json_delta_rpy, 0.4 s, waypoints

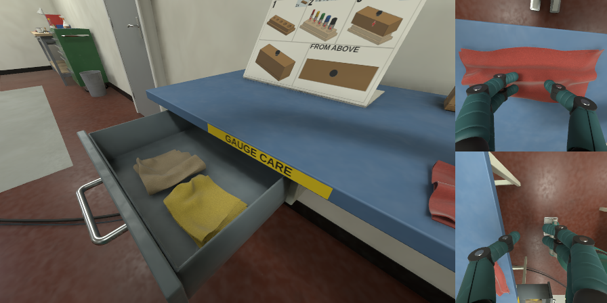R 273 -402 985, 1 0 -100, -100 0 -1, 36, tips 0 -27 146, 12 26 146, -12 26 147. L 463 -129 904, 2 2 -100, -2 100 2, 42, tips 0 30 145, 12 -29 147, -12 -29 147. Base. Head 46 36. Camera 168 63 1031, 57 58 -58, 72 -70 0

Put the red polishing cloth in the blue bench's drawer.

{"right": {"position": {"x": 0.0, "y": 0.1, "z": 0.0}, "thumb": {"thumb_x": 0.0, "thumb_y": 0.1, "thumb_z": 0.0}, "index": {"index_x": 0.0, "index_y": 0.1, "index_z": -0.1}, "middle": {"middle_x": 0.0, "middle_y": 0.9, "middle_z": 0.3}}, "left": {"position": {"x": -0.1, "y": -0.3, "z": -20.5}, "thumb": {"thumb_x": 0.0, "thumb_y": 0.1, "thumb_z": 0.0}, "index": {"index_x": 0.0, "index_y": -0.6, "index_z": -0.1}, "middle": {"middle_x": 0.0, "middle_y": -0.5, "middle_z": -0.1}}, "head": {"pan": -0.1, "tilt": 0.0}}
